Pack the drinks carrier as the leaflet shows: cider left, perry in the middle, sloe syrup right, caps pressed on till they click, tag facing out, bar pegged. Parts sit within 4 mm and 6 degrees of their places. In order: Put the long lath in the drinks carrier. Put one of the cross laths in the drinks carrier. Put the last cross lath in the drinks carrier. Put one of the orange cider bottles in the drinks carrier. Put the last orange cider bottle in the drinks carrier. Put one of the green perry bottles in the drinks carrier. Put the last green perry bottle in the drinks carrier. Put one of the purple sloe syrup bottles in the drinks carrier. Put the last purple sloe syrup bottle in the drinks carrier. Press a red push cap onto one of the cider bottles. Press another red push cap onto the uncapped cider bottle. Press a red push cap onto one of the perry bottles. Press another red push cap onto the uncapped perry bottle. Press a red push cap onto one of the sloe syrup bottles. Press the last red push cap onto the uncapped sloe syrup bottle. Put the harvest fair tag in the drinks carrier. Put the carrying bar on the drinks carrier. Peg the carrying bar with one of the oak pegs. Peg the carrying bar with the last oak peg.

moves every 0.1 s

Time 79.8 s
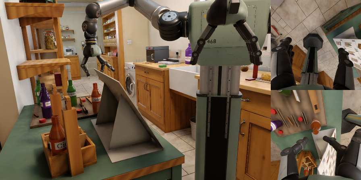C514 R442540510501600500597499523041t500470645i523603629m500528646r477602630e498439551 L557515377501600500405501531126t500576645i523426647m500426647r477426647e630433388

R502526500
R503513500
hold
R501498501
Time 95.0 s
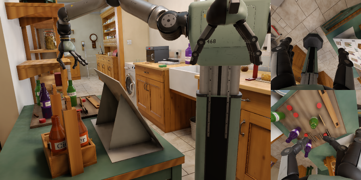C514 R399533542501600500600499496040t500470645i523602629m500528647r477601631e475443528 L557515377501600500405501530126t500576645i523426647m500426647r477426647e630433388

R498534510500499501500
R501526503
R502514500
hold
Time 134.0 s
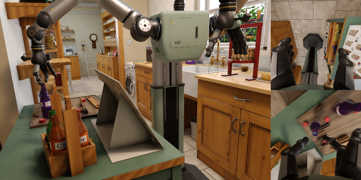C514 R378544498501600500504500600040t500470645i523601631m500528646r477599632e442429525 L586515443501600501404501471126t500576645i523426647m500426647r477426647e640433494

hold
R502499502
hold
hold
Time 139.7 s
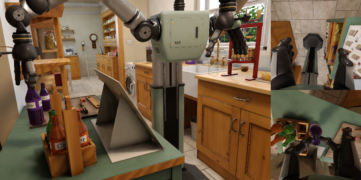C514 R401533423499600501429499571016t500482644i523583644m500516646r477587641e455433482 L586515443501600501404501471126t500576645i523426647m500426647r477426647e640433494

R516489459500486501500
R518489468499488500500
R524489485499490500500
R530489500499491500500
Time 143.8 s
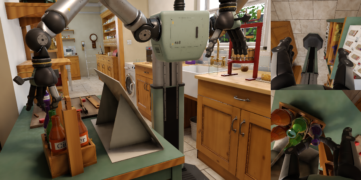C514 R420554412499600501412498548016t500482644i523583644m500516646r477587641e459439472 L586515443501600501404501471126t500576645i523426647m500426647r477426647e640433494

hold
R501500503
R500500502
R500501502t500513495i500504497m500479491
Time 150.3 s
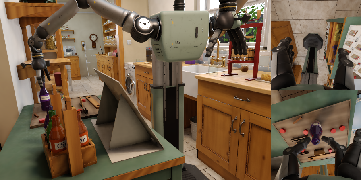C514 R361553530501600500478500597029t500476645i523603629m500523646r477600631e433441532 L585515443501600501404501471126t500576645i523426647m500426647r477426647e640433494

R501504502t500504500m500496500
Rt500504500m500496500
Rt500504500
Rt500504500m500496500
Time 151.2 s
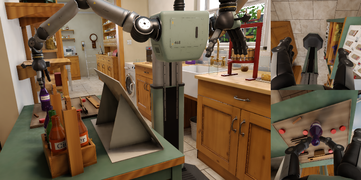C514 R361554530501600500478500597017t500482644i523599632m500516646r477597634e433442532 L586515443501600501404501471126t500576645i523426647m500426647r477426647e640433494

Rt500519492i500494505r500494505
Rt500519492i500494505m500474488r500496503
R501495502i500493505r500497502
R501490502i500493505r500497502
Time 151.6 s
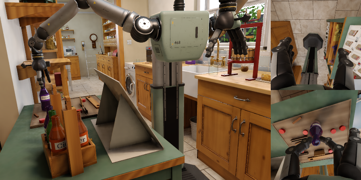C514 R361554530501600500478500597016t500483644i523592638m500516646r477591639e433442532 L586515443501600501404501471126t500576645i523426647m500426647r477426647e640433494

R501485501t500518492i500493504r500497502
R501482501i500493504r500497502
R501483502
R501487502i500494503
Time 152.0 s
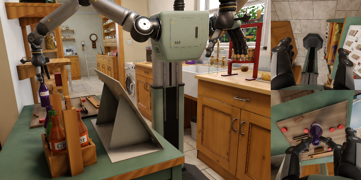C514 R361547530500600500478500597016t500483644i523585642m500517646r477588641e435438532 L586515443501600501404501471126t500576645i523426647m500426647r477426647e640433494

R501492501
Ri500495502
hold
Ri500497501
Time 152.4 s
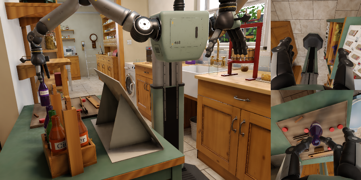C514 R361547530501600500478500597016t500483644i523579644m500517646r477588641e436437532 L585515443501600501404501471126t500576645i523426647m500426647r477426647e640433494

R502498500
R509496491500501500500
R518494481
R526492470500501500500e511483496
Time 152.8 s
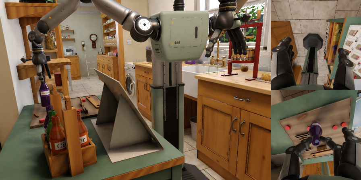C514 R366546524501600500479500598016t500483644i523578645m500517646r477588641e438434531 L585515443501600501404501471126t500576645i523426647m500426647r477426647e640433494

R531491464500502501500e513482495
R533490462499502500500e514482491
R533491462500502500500e513484490
R532491461500502500500e512486490
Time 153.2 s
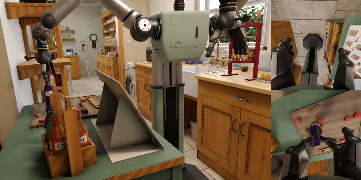C514 R381543507500600501482499598016t500483644i523578645m500517646r477588641e444426528 L586515443501600501404501471126t500576645i523426647m500426647r477426647e640433494

R533491460500502499500
R533490460500502499500
R533490461500502500500
R533490461500502500500
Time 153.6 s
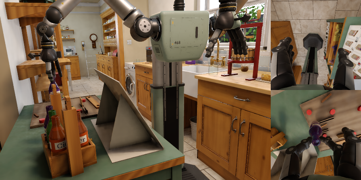C514 R395539490500600501485499599016t500483644i523578645m500517646r477588641e450420524 L586515443501600501404501471126t500576645i523426647m500426647r477426647e640433494

R534491461500503500500
R533491460499503500500
R533491460499502499500e497503499
R533491461500502499500e487511505
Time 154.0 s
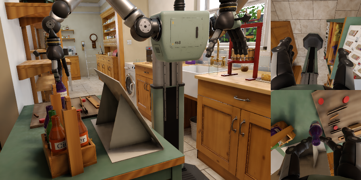C514 R410537472500600501489499599016t500483644i523578645m500517646r477588641e452418522 L586515443501600501404501471126t500576645i523426647m500426647r477426647e640433494

R532491461500502500500e482516504
R532490462500502500500e480519498
R533490462500503499500e480521491
R533490461e488515480
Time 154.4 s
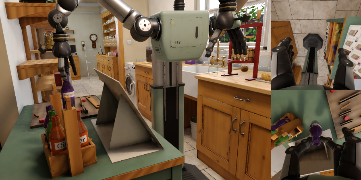C514 R424533455500600502493498600016t500483644i523578645m500517646r477588641e445426522 L585515443501600501404501471126t500576645i523426647m500426647r477426647e640433494

R534491460500502500500
R533491461500502500500
R532491462500502500500
R527491464500502500500
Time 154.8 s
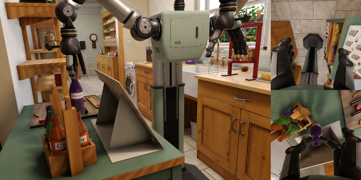C514 R439530437500600502495498600016t500483644i523578645m500517646r477588641e445428509 L586515443501600501404501471126t500576645i523426647m500426647r477426647e640433494

R519492467500502500500
R503492471
R487492475499501499500
R479495480
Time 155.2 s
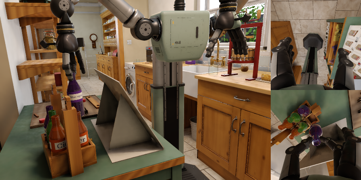C514 R438528424501600503498497600016t500483644i523578645m500517646r477588641e449429497 L586515443501600501404501471126t500576645i523426647m500426647r477426647e640433494

R480501486499501500500
R487509493t500517493m500473487
R496513498
R500509501
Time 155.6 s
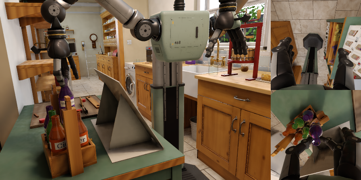C514 R433533421501600502498498600016t500483644i523578645m500517646r477588641e449432491 L586515443501600501404501471126t500576645i523426647m500426647r477426647e640433494

hold
hold
hold
hold
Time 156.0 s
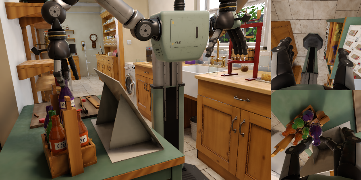C514 R433533421500600502498498600016t500483644i523578645m500517646r477588641e449433491 L586515443501600501404501471126t500576645i523426647m500426647r477426647e640433494

hold
hold
hold
hold
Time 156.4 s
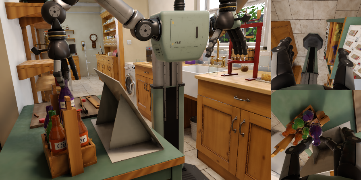C514 R433533421500600502498498600016t500483644i523578645m500517646r477588641e449433491 L586515443501600501404501471126t500576645i523426647m500426647r477426647e640433494

hold
R501497503
hold
hold
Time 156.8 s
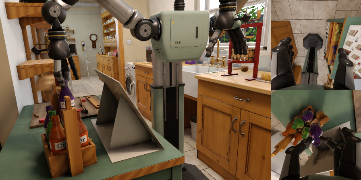C514 R433533421500600502498498600016t500483644i523578645m500517646r477588641e449433491 L586515443501600501404501471126t500576645i523426647m500426647r477426647e640433494

hold
R502504501
R502511501
R502514501
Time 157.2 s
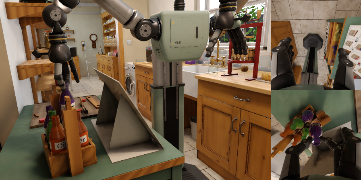C514 R434537421500600502498498600016t500483644i523578645m500517646r477588641e448434491 L586515443501600501404501471126t500576645i523426647m500426647r477426647e640433494

R501513501
R501507501
hold
hold
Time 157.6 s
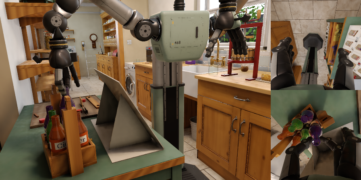C514 R434541421500600502498498600016t500483644i523578645m500517646r477588641e447436490 L586515443501600501404501471126t500576645i523426647m500426647r477426647e640433494

R501507502
R501518501
R501523501
R500523501
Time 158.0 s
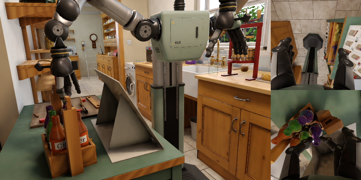C514 R434549420500600502498498600016t500483644i523578645m500516646r477588641e445440488 L586515443501600501404501471126t500576645i523426647m500426647r477426647e640433494

R501521502
R501515502
R502507502
hold
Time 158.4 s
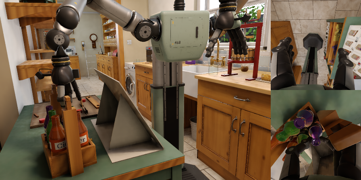C514 R434555420500600502498498600016t500483644i523578645m500516646r477588641e444444486 L586515443501600501404501471126t500576645i523426647m500426647r477426647e640433494

hold
hold
R500501502t500513495m500479491
Rt500504499m500492498
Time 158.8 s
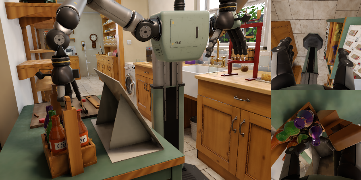C514 R434555420500600502498498600017t500482644i523578645m500517646r477588641e444444486 L586515443501600501404501471126t500576645i523426647m500426647r477426647e640433494

R501500503t500499500m500500501
R501499503m500501500
hold
R501499502t500500499m500501499
Rt500497500m500503500
R501498502t500492500i500508496m500507500r500505497
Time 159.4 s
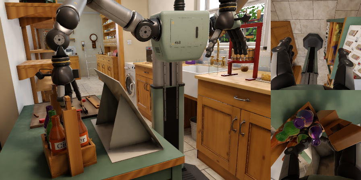C514 R434555420500600502498498600023t500479644i523578645m500520646r477588641e444444486 L586515443501600501404501471126t500576645i523426647m500426647r477426647e640433494

Rt500490500i500516491m500507500r500508494
Rt500491500i500517490r500508494
Rt500496500i500512492r500508494
R501493502t500500501i500509493r500508493
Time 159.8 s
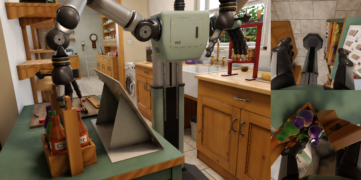C514 R434554421500600502498498600037t500471645i523595635m500526646r477598634e444444486 L586515443501600501404501471126t500576645i523426647m500426647r477426647e640433494

R501482503t500501500i500507495
R501475509r500503497
R503475521i500503498
R504481528i500501499
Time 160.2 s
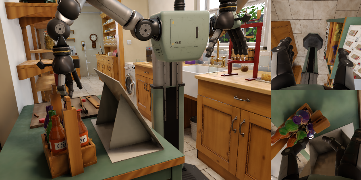C514 R434545426500600502498498600037t500472645i523602630m500526646r477598633e444438492 L586515443501600501404501471126t500576645i523426647m500426647r477426647e640433494

R503485529
R502490522
R501495511i500502498
hold
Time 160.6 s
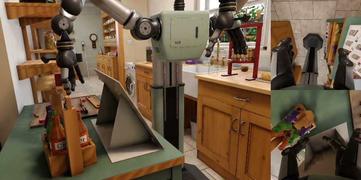C514 R434542433500600502498498600036t500472645i523601631m500526646r477599633e443435500 L586515443501600501404501471126t500576645i523426647m500426647r477426647e640433494

hold
hold
hold
hold
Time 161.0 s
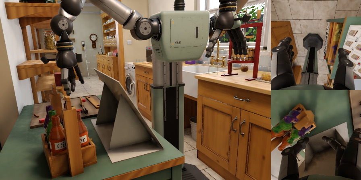C514 R434542433500600502498498600036t500472645i523601631m500526646r477599633e443435500 L586515443501600501404501471126t500576645i523426647m500426647r477426647e640433494

Rt500494502i500499500m500506502r500501499
Rt500480505i500491506m500521504r500493505
Rt500464503i500485510m500532503r500483510
Rt500460499i500480511m500540498r500479511
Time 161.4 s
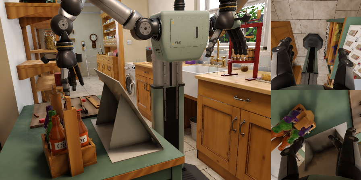C514 R434542433500600502498498600084t500449650i523586642m500551650r477586642e443435500 L586515443501600501404501471126t500576645i523426647m500426647r477426647e640433494

Ri500488506
Rt500484496m500517496r500492503
Rt500491497i500501498
Ri500504497
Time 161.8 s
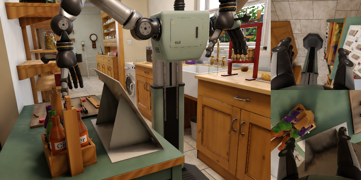C514 R434542433500600502498498600126t500427646i523573649m500573646r477575646e443435500 L586515443501600501404501471126t500576645i523426647m500426647r477426647e640433494

R501499503t500498499i500500498m500498500r500497501
R505499513t500504499i500497497m500494500r500494500
R509499526t500508500i500492498m500491500r500491500
R509500540t500510500i500492498m500490500r500490500
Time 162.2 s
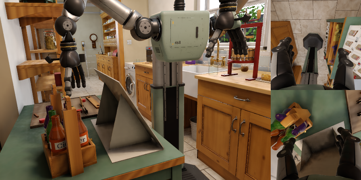C514 R436543440500600502498498600116t500431645i523566647m500566647r477567647e442433505 L586515443501600501404501471126t500576645i523426647m500426647r477426647e640433494

R506502551t500510500i500492499m500490500r500490500
R497506555t500508499i500491499m500490500r500490500
R487510554t500507499i500490500m500490500r500489500
R478512552t500506499i500489500m500489500r500489500
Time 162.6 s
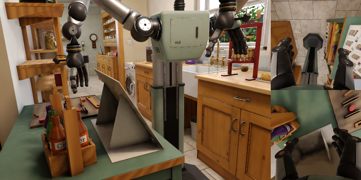C514 R432546464500600502498498600094t500441645i523555647m500553647r477554647e441430523 L586515443501600501404501471126t500576645i523426647m500426647r477426647e640433494

R472513550t500507500i500489500m500489500r500489500
R470513548t500507500i500489500m500488500r500489500
R469513549t500508500i500489500m500488500r500488500
R469512549500506501500t500509500i500488500m500488500r500488500
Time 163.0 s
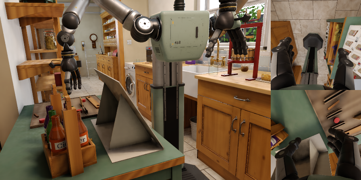C514 R418552484501600502500498600073t500448645i523541647m500539647r477540647e442429534 L586515443501600501404501471126t500576645i523426647m500426647r477426647e640433494

R470512549500514501500t500510500i500488500m500490500r500489500
R470513548500521500500t500510500i500495500m500495500r500495500
R469513548500526500500t500510500i500495500m500497500r500496500
R470513547500530501500t500510500m500498500
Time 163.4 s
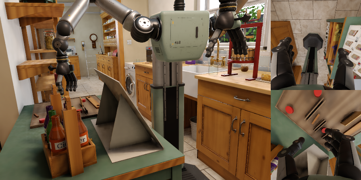C514 R404558504501600501533499594055t500459645i523533647m500532647r477533647e441432543 L586515443501600501404501471126t500576645i523426647m500426647r477426647e640433494

R471512547500531501500t500502500i500499500m500499500r500499500
R472512546500531500500t500504499i500496499m500496499r500496499
R472512545500531500500t500501500i500499500m500499500r500499500
R472512544500531501500t500505500
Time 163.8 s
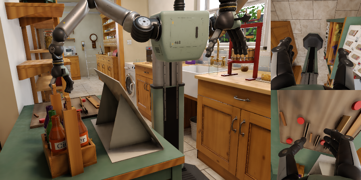C514 R391564524501600500573499569049t500463645i523530646m500530646r477530646e439438552 L586515443501600501404501471126t500576645i523426647m500426647r477426647e640433494

R472512544500531501500t500504500i500499500m500499500r500499500e494523519
R472512545500531501500t500510498i500495499m500495499r500495499
R471512547500531500500t500502500i500501500m500501500r500501500
R471512547501530500500i500502500r500502500
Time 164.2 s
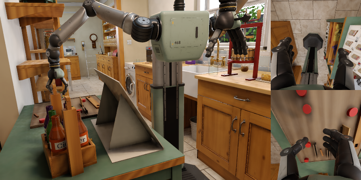C514 R377570543501600500596499528042t500469644i523529646m500529646r477529646e436448559 L586515443501600501404501471126t500576645i523426647m500426647r477426647e640433494

R472513544501527501500t500498501
R476513537500521501500
R482513529500516501500
R490516518500510501500
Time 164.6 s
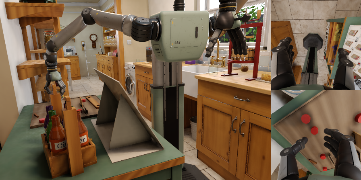C514 R367576557500600500600500498046t500467645i523531646m500531647r477531646e433460562 L586515443501600501404501471126t500576645i523426647m500426647r477426647e640433494

R497518508
R500512502501501500500
hold
R501500500
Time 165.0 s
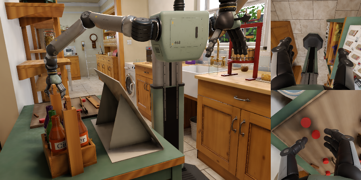C514 R366581558501600500600499496046t500467645i523531646m500531647r477531646e431464561 L586515443501600501404501471126t500576645i523426647m500426647r477426647e640433494

hold
hold
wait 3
R500500501
hold
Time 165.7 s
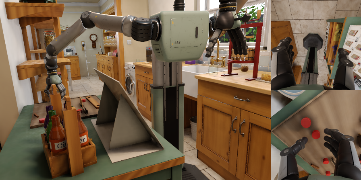C514 R366581558500600500600500496046t500467645i523531646m500531647r477531646e431465561 L586515443501600501404501471126t500576645i523426647m500426647r477426647e640433494

hold
R501499501
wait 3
R501499501
hold
hold
R501502500
R501506499499500501500
R501511499
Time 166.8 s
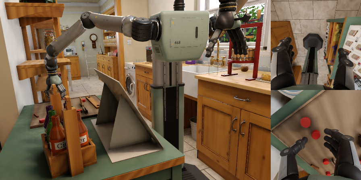C514 R366582557500600500600500496046t500467645i523531646m500531647r477531646e431465561 L586515443501600501404501471126t500576645i523426647m500426647r477426647e640433494

R501514500
R500513500
R500510500
R501507501
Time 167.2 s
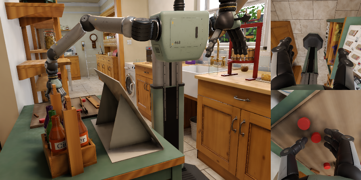C514 R366588557500600500600500496046t500467645i523531646m500531647r477531646e430470561 L586515443501600501404501471126t500576645i523426647m500426647r477426647e640433494

R502505501
R501502501
Ri500500501
hold
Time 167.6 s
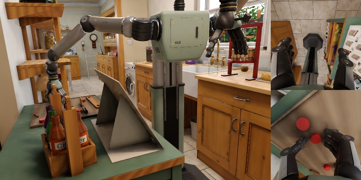C514 R366589557500600500600500496046t500467645i523531646m500531646r477531646e430471560 L586515443501600501404501471126t500576645i523426647m500426647r477426647e640433494

Rt500501500
hold
R501499501
R501496501
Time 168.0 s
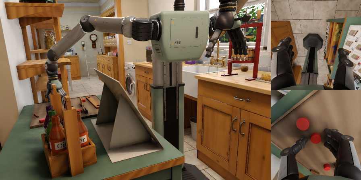C514 R366589557500600500600500496046t500467645i523531647m500531646r477531646e430470560 L586515443501600501404501471126t500576645i523426647m500426647r477426647e640433494

Ri500501501
hold
Ri500500499
hold
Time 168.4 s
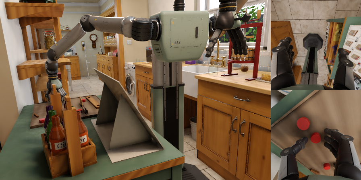C514 R366588557500600500600500496046t500468645i523531647m500531647r477531646e430470561 L586515443501600501404501471126t500576645i523426647m500426647r477426647e640433494

Rt500509500i500492499m500490500r500490500
Rt500511500i500491502m500490501r500491502
Ri500491502m500489501r500491502
Ri500490501m500490500r500490501
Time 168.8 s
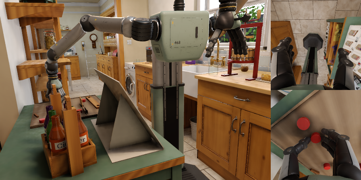C514 R366588557500600500600500496027t500476645i523523648m500522648r477522648e430470561 L586515443501600501404501471126t500576645i523426647m500426647r477426647e640433494

Ri500488499m500492499r500488499
Rt500505499m500487497
Rt500507499
Rt500510497
